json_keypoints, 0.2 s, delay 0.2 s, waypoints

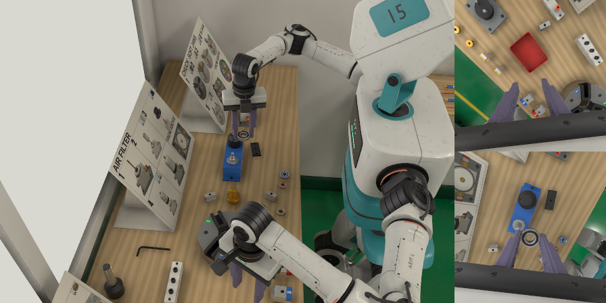R 458 -138 167, 0 0 -100, -97 -24 0, 40. L 390 412 188, 0 0 -100, 86 -52 0, 50. Base. Camera 365 896 1105, 10 -71 -70, -99 -13 -1
{"right": {"points": [458.5, -137.5, 286.5, 487.4, -130.5, 166.4, 428.8, -145.1, 166.6]}, "left": {"points": [389.8, 412.7, 308.0, 420.0, 394.2, 188.1, 359.8, 430.4, 187.9]}, "base": [0.0, 0.0, 0.000]}

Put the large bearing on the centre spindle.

{"right": {"points": [486.7, -123.6, 271.5, 511.0, -117.9, 151.5, 462.1, -130.1, 151.6]}, "left": {"points": [390.4, 412.3, 308.3, 420.3, 393.4, 188.4, 360.6, 430.5, 188.2]}}
